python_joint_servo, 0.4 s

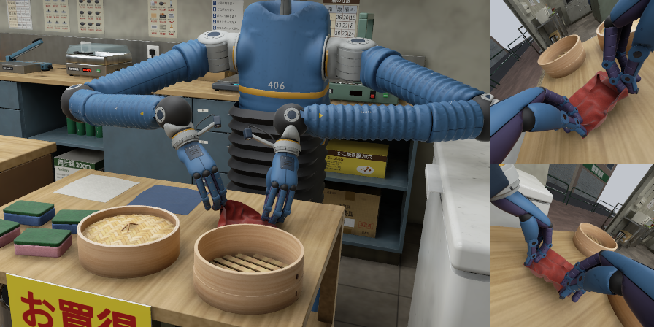R joints 77 36 -75 106 70 -56 35, 708 22 795, -18 25 -95, 78 62 1, 0, tips 15 36 144, 24 47 143, 6 46 143, -10 42 137. L joints 83 48 -88 123 44 -83 105, 666 133 766, 1 -23 -97, -92 -39 8, 6, tips 16 -33 145, 22 -52 141, 6 -56 140, -10 -53 137. Torso joints 256. Camera 1719 409 1229, -91 -29 -30, -31 95 3
right.servo_j([1.340, 0.636, -1.306, 1.852, 1.223, -0.973, 0.613])
right.gripper.move(0.000)
right.move_thumb(0.015, 0.036, 0.144)
right.move_index(0.024, 0.047, 0.143)
right.move_middle(0.006, 0.046, 0.143)
right.move_ring(-0.010, 0.042, 0.137)
left.servo_j([1.457, 0.836, -1.530, 2.140, 0.769, -1.447, 1.837])
left.gripper.move(0.006)
left.move_thumb(0.016, -0.033, 0.145)
left.move_index(0.022, -0.052, 0.141)
left.move_middle(0.006, -0.056, 0.140)
left.move_ring(-0.010, -0.053, 0.137)
torso.move(0.256)

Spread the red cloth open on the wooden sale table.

right.move_thumb(0.016, 0.048, 0.142)
right.move_index(0.021, 0.039, 0.139)
right.move_middle(0.006, 0.042, 0.141)
left.servo_j([1.451, 0.843, -1.520, 2.120, 0.810, -1.423, 1.817])
left.gripper.move(0.000)
left.move_thumb(0.015, -0.041, 0.144)
left.move_index(0.022, -0.048, 0.139)
left.move_middle(0.006, -0.053, 0.141)
left.move_ring(-0.010, -0.049, 0.137)
